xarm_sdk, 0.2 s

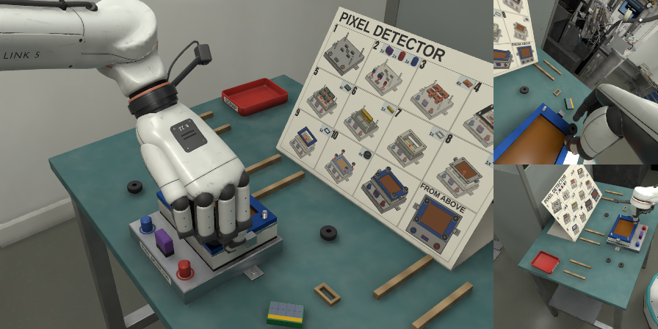R 456 -126 95, 2 0 -100, -14 -99 0, 21, tips 21 36 177, 21 96 178, 9 62 106, -14 57 94, -30 56 84. Base. Camera 68 -517 611, 61 52 -59, 64 -77 -2
arm.set_servo_cartesian([455.8, -126.1, 95.0, 180.0, -1.2, -8.1])
arm.set_gripper_position(133)
arm.move_thumb(20.9, 36.4, 176.8)
arm.move_index(21.2, 96.2, 177.5)
arm.move_middle(9.3, 61.7, 105.9)
arm.move_ring(-14.0, 56.7, 94.1)
arm.move_little(-30.4, 55.9, 84.1)
base.move(0.0, 0.0, 0.0)

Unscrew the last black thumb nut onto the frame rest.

arm.set_servo_cartesian([455.9, -126.1, 93.3, 179.6, 0.2, -27.8])
arm.set_gripper_position(132)
arm.move_thumb(20.9, 36.1, 176.8)
arm.move_index(20.9, 96.5, 177.5)
arm.move_middle(9.1, 61.3, 105.2)
arm.move_ring(-14.0, 56.6, 94.1)
arm.move_little(-30.5, 56.7, 83.4)
base.move(0.1, -0.1, 0.0)
